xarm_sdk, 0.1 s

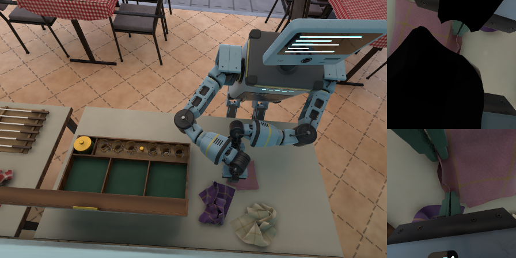R 540 -181 14, 7 2 -100, 0 100 2, 2. L 450 -183 18, 45 1 -89, 0 -100 -2, 6. Base. Camera 847 -414 1022, -50 3 -86, -5 100 6
right.set_servo_cartesian([540.1, -181.3, 14.1, 179.1, 3.8, 179.9])
right.set_gripper_position(13)
left.set_servo_cartesian([450.4, -182.9, 18.4, -179.0, -26.5, -0.3])
left.set_gripper_position(46)
base.move(0.0, 0.0, 0.0)

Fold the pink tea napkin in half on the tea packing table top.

right.set_servo_cartesian([540.3, -181.4, 12.1, 179.2, 3.8, 179.9])
right.set_gripper_position(0)
left.set_servo_cartesian([451.1, -182.5, 18.0, -179.0, -26.4, -0.3])
left.set_gripper_position(54)
base.move(-0.1, -0.1, 0.0)
